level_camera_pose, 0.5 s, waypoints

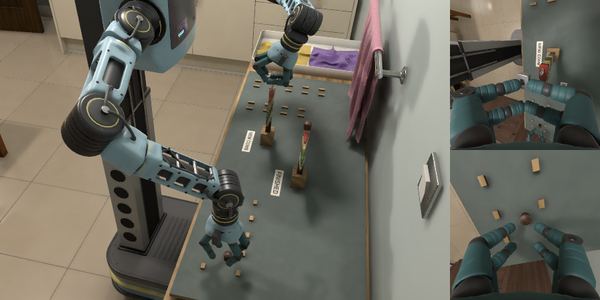R 12 913 660, 0 100 0, 90 0 -44, 28, tips 18 -22 131, 19 22 131, -19 22 131, -19 -22 131. L 131 718 1125, -40 91 7, 88 41 -23, 7, tips 19 10 108, 19 -13 108, -19 -7 109, -19 5 109. Base. Camera 976, 1 66 75, 100 -2 0
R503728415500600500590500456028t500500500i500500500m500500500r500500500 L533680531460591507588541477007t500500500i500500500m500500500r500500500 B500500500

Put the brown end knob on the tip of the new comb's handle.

R503728415500600500590500456029 L537681531458591506588542477000t500499500i500503498m500504497r500495497
